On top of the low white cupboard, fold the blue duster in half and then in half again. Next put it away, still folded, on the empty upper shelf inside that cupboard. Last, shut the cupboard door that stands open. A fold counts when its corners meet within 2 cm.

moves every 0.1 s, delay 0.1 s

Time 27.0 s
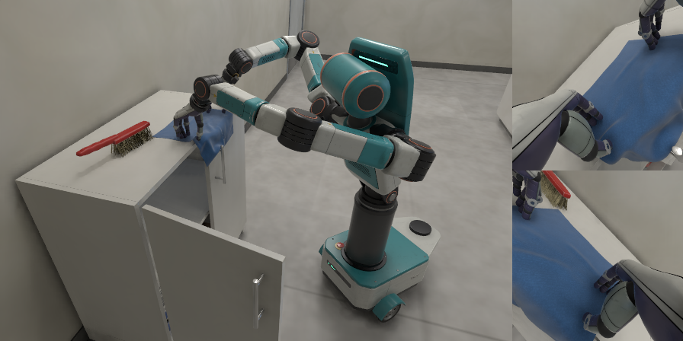C533 R461633572500600500401500512047t515517622i521579623m504579623r488579620l473581607e553582618 L445633516500600500585500447033t516478625i522429624m503429624r486430620l471432608e529598454

L497504502500500500500t502483497i499513497m501510498r501510498l500506500
Li499512497m501510498r502510498l502506500
Rt501499500 Li500509497m500510497r501509498l503508499
Li500506498m500509497l503506499
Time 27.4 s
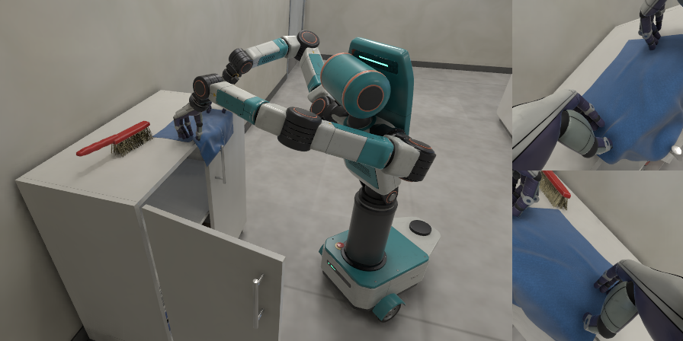C533 R461633572500600500401500512047t515517622i521579623m504579622r488579620l473581607e553582618 L445632516501600499585499448018t516477626i521446620m504441622r487442619l471440608e529598455

Lm500505498
hold
hold
Ri500499500m500497501r500498500l500498500
Rt503515501i501493501m499493502r499491501l499486501
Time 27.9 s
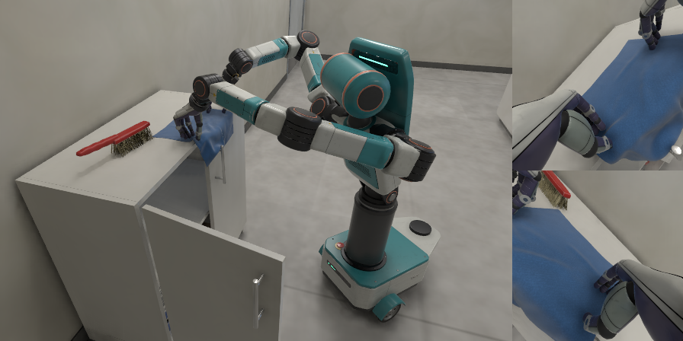C533 R461633572500600500401500512047t515517622i521579623m504579622r488579620l473581607e553582618 L445632516501600499585499448011t516477626i521452618m504450619r488448617l474446607e529598455

Rt503518501i501489500r498492501l498488501
Rt503519501i501487499m499492501r498491500l498492501
Rt502513499i500485497m500490499r500490499l499494500 Lt501493498
R500504501i499486497m500490499r501490499l500494500
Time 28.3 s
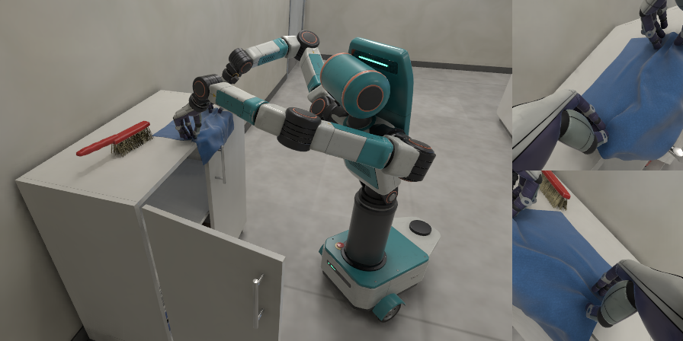C533 R461633572500600500401499512020t518534623i522566623m503571624r486569620l470568608e553582618 L445633517500600500585500447000t517463623i521451619m504450619r488448617l474446607e529598455

Ri499489497m501489498r501490499l501493500 Lt500497499
Ri499491498m501490498r501490498l502494500 L500503500
Ri499493498m501490497r501491498l503493499
Rm500491497l503493499 Lt500498500
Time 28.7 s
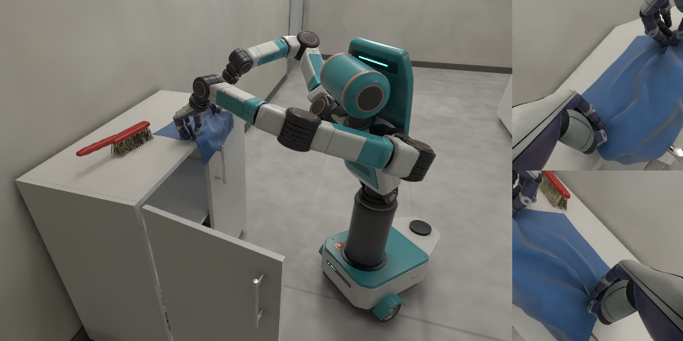C533 R461633572500600500401500512002t519539622i521554620m504557622r487556619l471560608e553582618 L445633517500600500585500447000t517462622i521451619m504450619r488448617l474446607e529598455

hold
Ri500495498m500497499
hold
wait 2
L499500501t497505499i500486504m500489504r500490502l499491501
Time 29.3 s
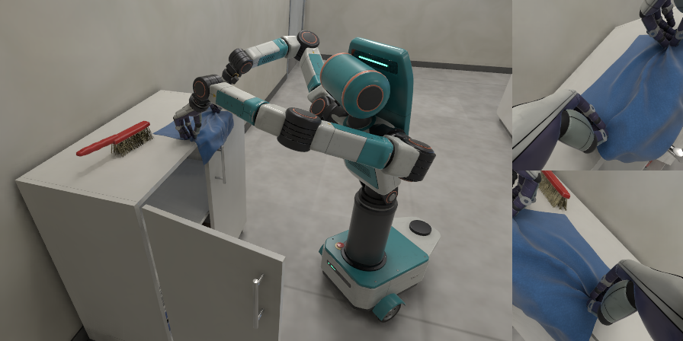C533 R461633572500600500401500512000t519538622i521553620m504551620r488551618l474554607e553582618 L445633517500600500585500447000t517462623i521450619m504450619r488448617l474446607e529598454

L498497501t497510499i500480505m500485504r500487502l498487501
L499494501501500501500t497514499i500479504m500484503r500485501l499488501
L501493502501500502500t499512500i500488501m500487501l500490500
L501495502501500502500t500510500i500492500m500489500r500490500l500488499
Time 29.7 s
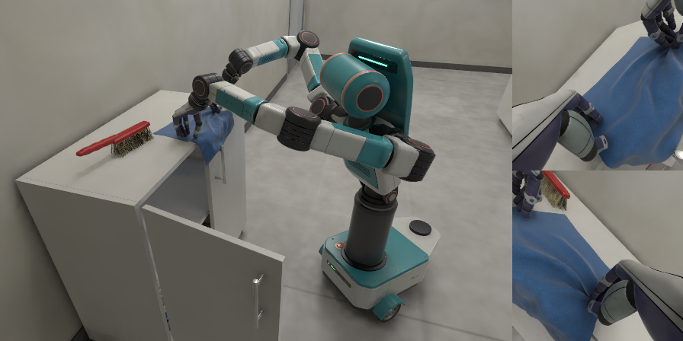C533 R461633572500600500401500512000t519538622i521553620m504551620r488551618l474554607e553582618 L445631517499600501585501447026t514473622i521430624m504434623r488434619l473433608e529598455

Lt501509500i500492499m500490499r500489500l500488499
Lr500491500
Li500497499m500496500l500495499
Ll500498500
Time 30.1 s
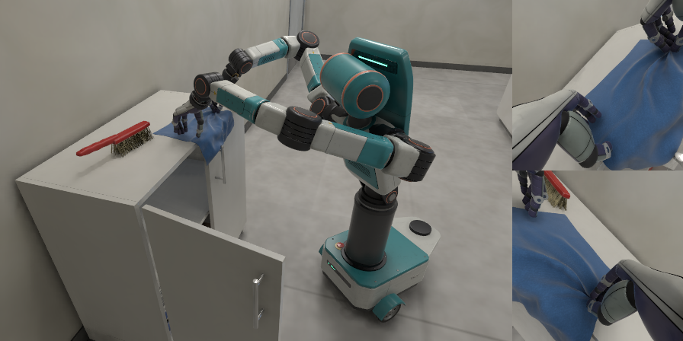C533 R461633572500600500401500512000t519538622i521553620m504551620r488551618l474554607e553582618 L445630518498600501585503447045t515483622i521421623m504422622r488422619l473421607e530598454

hold
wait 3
L500504500499499498500
L500508500497499496500
L501508501498499497500
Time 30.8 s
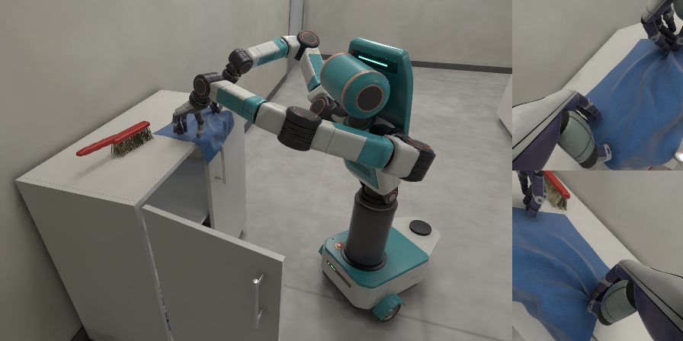C533 R461633572500600500401500512000t519538622i521553620m504551620r488551618l474554607e553582618 L445631517499600501585501448047t515483622i521421623m504421623r487421619l473419607e529598455

L501505501
L500503499
hold
hold
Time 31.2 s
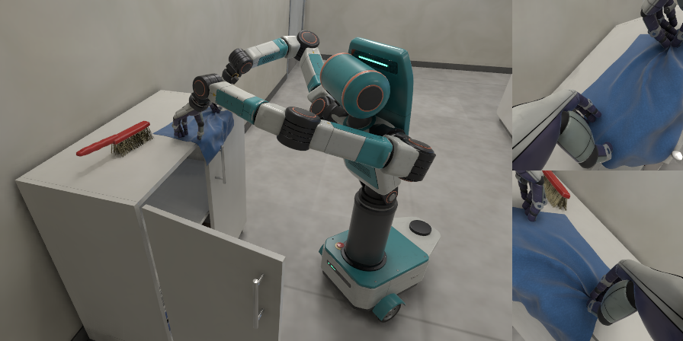C533 R461633572500600500401500512000t519538622i521553620m504551620r488551618l474554607e553582618 L445633518501600499586499449047t515483622i521421623m504421623r488421619l473419607e529599456

Lt501492500i500507500m500507500r500507500l500507501
Lt502482501i501507501m499507502r498506502l498512502
Lt502482501i502508501m499507502r498507502l499513501
Lt502484500i501510499m499507501r499508501l500512500
Li499515497m500510499r501511499l501511499
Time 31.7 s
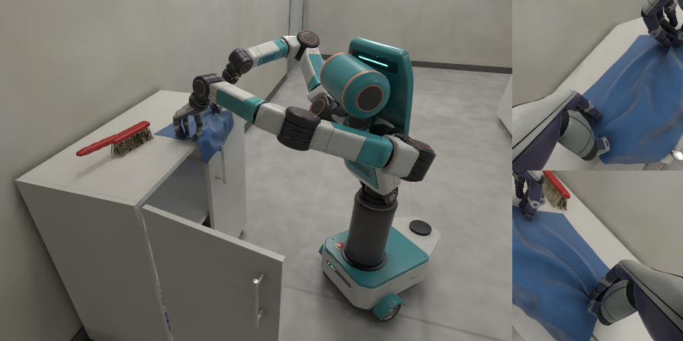C533 R461633572500600500401500512000t519538622i521553620m504551620r488551618l474554607e553582618 L445633517501600499586499449027t516470623i522428624m504427624r486427621l471430608e529599456

Li499515497m500510499r501511498
Li499511497m501510498r501511498l501506500
Li499510497m501510498r501511497l502505500
Lm501510497l502505499
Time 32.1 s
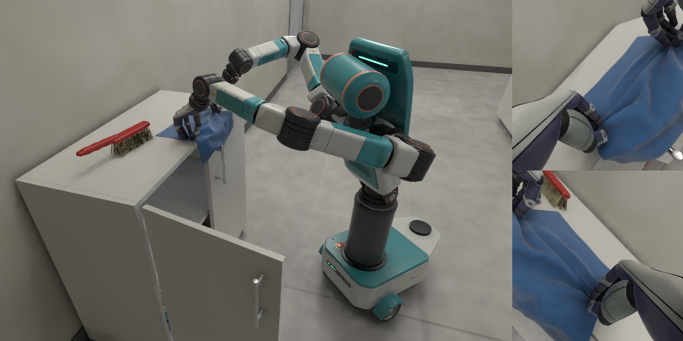C533 R461633572500600500401500512000t519538622i521553620m504551620r488551618l474554607e553582618 L445633517501600499586499449004t518461622i521445621m504439623r487441619l472441607e529599456

Lm500508497
hold
hold
hold
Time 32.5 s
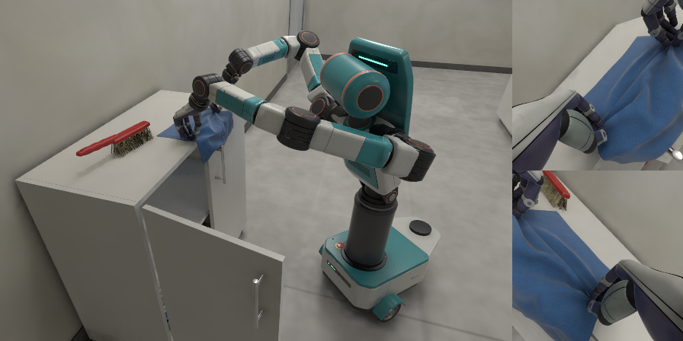C533 R461633572500600500401500512000t519538622i521553620m504551620r488551618l474554607e553582618 L445633517502600499586498449000t518461622i521446620m504448620r488448617l474446606e529599457

hold
R502497499 L502497502500500501500
R504491499 L504491503501500502500
R506485500t500502500 L506485504
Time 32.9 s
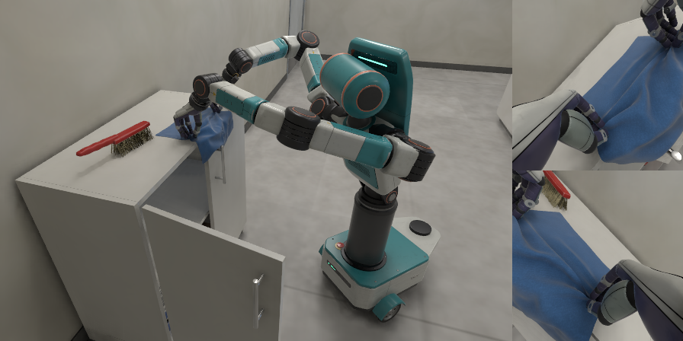C533 R461632572500600500401500512000t519537622i521552620m504551620r488551618l474554607e553582618 L445632518501600499586499449000t518462623i521448620m504448620r488448617l474446606e529598456

R509481500 L509481505
R515477501 L516477505e506482496
R521472501 L521471501e510477489
R526469500 L525469500
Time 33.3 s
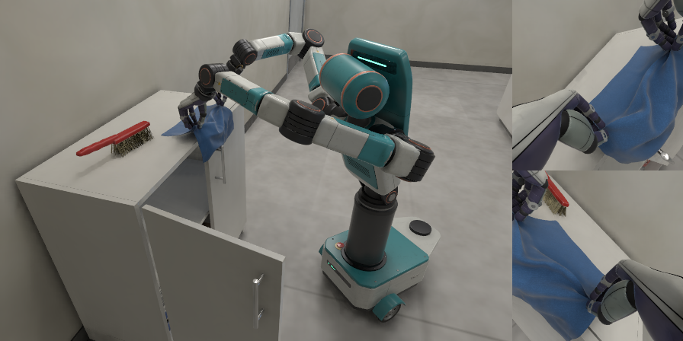C533 R466623572500600500401500512000t518537623i521551619m504550620r488551618l474554607e558580617 L450623520500600500586500449000t517463623i521448620m504449620r488448617l474446606e531593454

R527470501 L526470501
R529472500500500498500e515506505 L528472501
R531475499500500497500e511509506 L531474499
R534481498499500495500e512508504 L534481498
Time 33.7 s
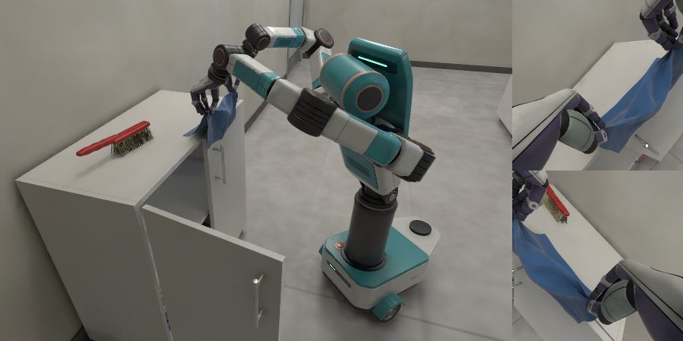C533 R479610572501600500401501512000t518537623i521551619m504550620r488551618l474554607e567580618 L462610520499600500586501449000t517463623i521448620m504449620r488448617l474446606e536583448

R536488496499500494500e509512506 L536488497
R534500496500500495500e510514507 L534500497
R531511497500500496500e514511506 L530511497
R527515496500500496500e514510504 L526515496
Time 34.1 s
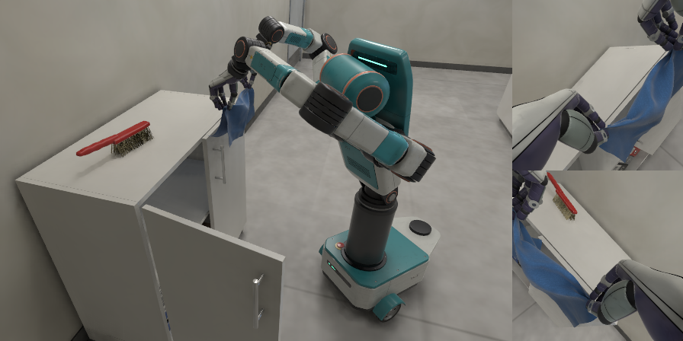C533 R494608570507600499401507512000t518537623i521551619m504550620r488551618l474554607e572585620 L478608518499600500586501449000t517463623i521448620m504449620r488448617l474446606e542577439

R521514497500500496500e507512505 L521514496
R512509498e501509504 L511509497
R504503499 L504502499
hold
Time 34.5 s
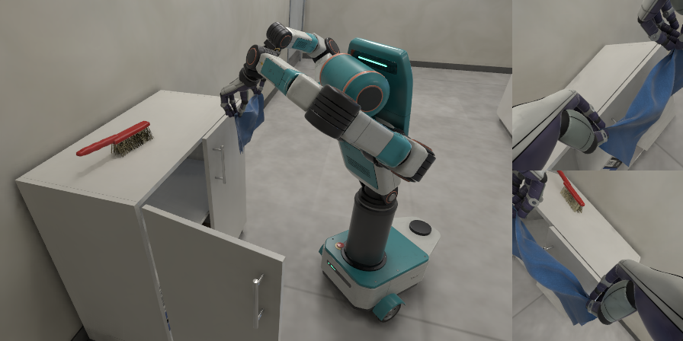C533 R502613569511599499401511512000t518537623i521551619m504550620r488551618l474554607e576590622 L485612517499600500586501449000t517463623i521448620m504449620r488448617l474446606e545576432

hold
hold
hold
hold
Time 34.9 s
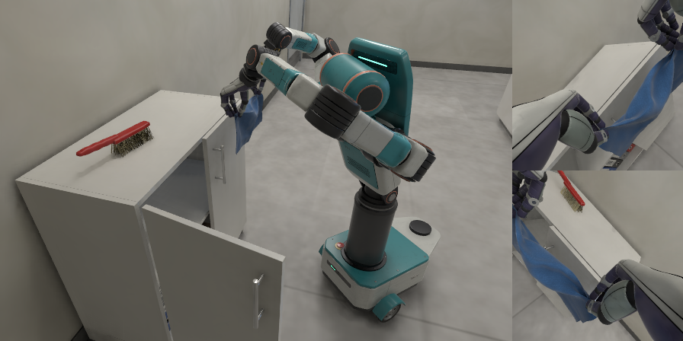C533 R502613569511599499401512512000t518537623i521551619m504550620r488551618l474554607e576590622 L485613517500600500586500449000t517463623i521448620m504449620r488448617l474446606e545576432

hold
hold
hold
hold
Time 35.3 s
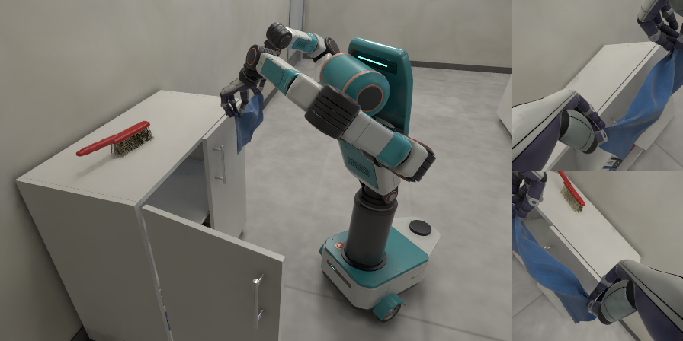C533 R502613569512599499401512512000t518537623i521551619m504550620r488551618l474554607e576590622 L485613517500600500586500449000t517463623i521448620m504449620r488448617l474446606e545576432

hold
hold
hold
hold
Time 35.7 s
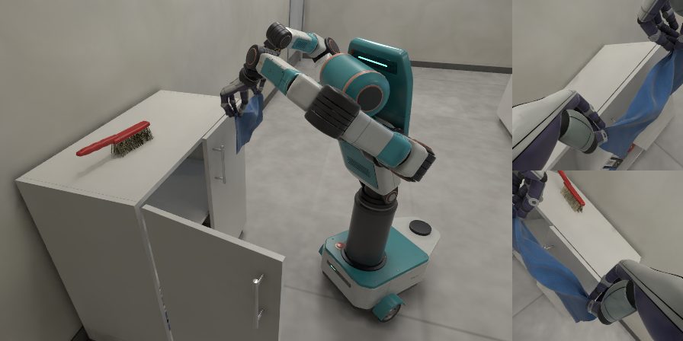C533 R502613569512599499401512512000t518537623i521551619m504550620r488551618l474554607e576590622 L485613517500600500586500449000t517463623i521448620m504449620r488448617l474446606e545576432

hold
hold
hold
hold
